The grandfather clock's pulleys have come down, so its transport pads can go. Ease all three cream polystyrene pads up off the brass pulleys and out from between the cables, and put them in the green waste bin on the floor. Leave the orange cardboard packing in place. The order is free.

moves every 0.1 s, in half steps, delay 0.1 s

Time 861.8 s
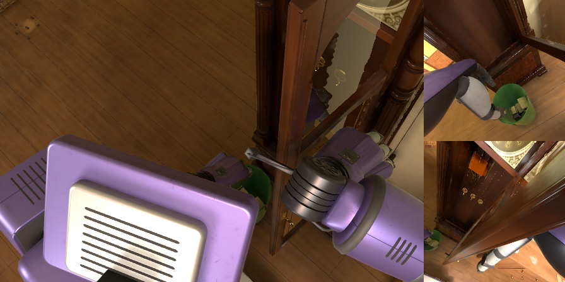C565 R546760342500600500570500571168t526482716i537682718m507683719r478684713l451681680e615717249 L483945402507600506426509433060t526478718i526359720m511424630r483430615l462432604e334864339

hold
hold
hold
hold
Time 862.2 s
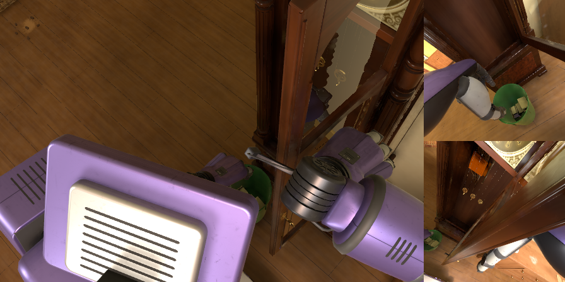C565 R546760342500600500570500571168t526482716i537682718m507683719r478684713l451681680e615717249 L483945402507600506426509433060t526478718i526359720m511424630r483430615l462432604e334864339

done
